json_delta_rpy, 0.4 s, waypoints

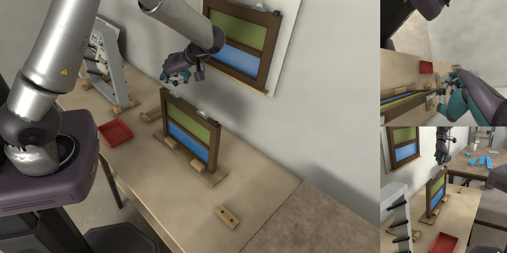R 416 294 364, 9 39 -92, -96 27 2, 6, tips 18 32 106, 19 61 109, 6 44 63, -11 42 56, -22 41 51. Camera 316 -446 845, 15 72 -68, 98 -20 0

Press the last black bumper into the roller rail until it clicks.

{"arm": {"position": {"x": -30.9, "y": 91.1, "z": -42.6}, "rotation": {"roll": 0.6, "pitch": 0.1, "yaw": 6.5}, "grip": 0.00, "thumb": {"thumb_x": 0.9, "thumb_y": 8.8, "thumb_z": -4.5}, "index": {"index_x": 1.4, "index_y": -12.0, "index_z": -6.5}, "middle": {"middle_x": 0.0, "middle_y": 0.1, "middle_z": 0.0}, "ring": {"ring_x": -0.2, "ring_y": 0.2, "ring_z": -0.1}, "little": {"little_x": 0.4, "little_y": 0.0, "little_z": -0.2}}}
